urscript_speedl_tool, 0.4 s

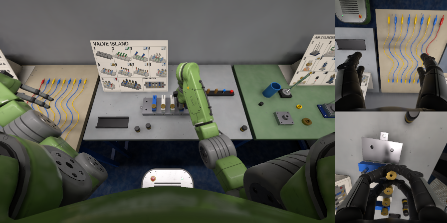R 80 662 388, 0 100 0, 17 0 -98, 0, tips 19 -4 145, 18 5 146, -18 5 146, -18 -2 144. L -573 495 304, 0 100 0, -100 0 0, 126, tips 18 74 147, 18 -74 147, -18 -74 147, -18 74 147. Base. Head 0 62. Camera 747, 0 88 47, 100 0 0

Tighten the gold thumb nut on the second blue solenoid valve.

speedl(in_tool([0.000, 0.000, 0.000, 0.00, 0.00, 2.03]), a=5) # right
rq_move(255) # right
set_thumb([0.000, 0.000, 0.000]) # right
set_index([0.000, 0.000, 0.000]) # right
set_middle([0.000, 0.000, 0.000]) # right
set_ring([0.000, 0.000, 0.000]) # right
speedl(in_tool([0.000, 0.000, 0.000, 0.00, 0.00, 0.00]), a=5) # left
rq_move(0) # left
set_thumb([0.000, 0.000, 0.000]) # left
set_index([0.000, 0.000, 0.000]) # left
set_middle([0.000, 0.000, 0.000]) # left
set_ring([0.000, 0.000, 0.000]) # left
set_base([0.000, 0.000, 0.000])
set_head([0.00, 0.00])
